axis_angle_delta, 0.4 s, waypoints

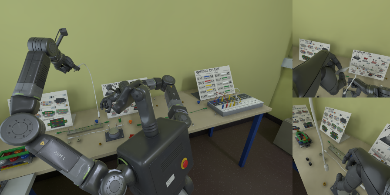R 531 -27 996, 0 56 -83, 100 0 0, 18, tips 17 24 106, 17 70 107, 6 44 74, -10 41 66, -22 39 60. L 529 58 1303, 0 -65 -76, -100 1 0, 1, tips 17 -35 106, 19 -57 108, 7 -45 63, -10 -43 56, -22 -41 51. Base. Camera -246 332 1496, 64 -62 -46, -72 -69 -6

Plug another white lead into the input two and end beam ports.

right position: -0.1 0.0 0.0; rotation: 0.97 0.09 -0.21 0.3; thumb: 0.0 0.0 0.0; index: 0.0 0.0 0.0; middle: 0.0 -0.1 -0.1; ring: 0.0 0.0 0.0; little: 0.0 0.0 0.0
left position: 0.0 0.0 0.1; gripper: 0.0; thumb: 0.1 -0.3 -0.2; index: 0.1 0.4 -0.2; middle: 0.0 0.0 0.0; ring: 0.0 0.0 0.0; little: 0.1 0.1 0.1
base: 0.0 0.0 0.0
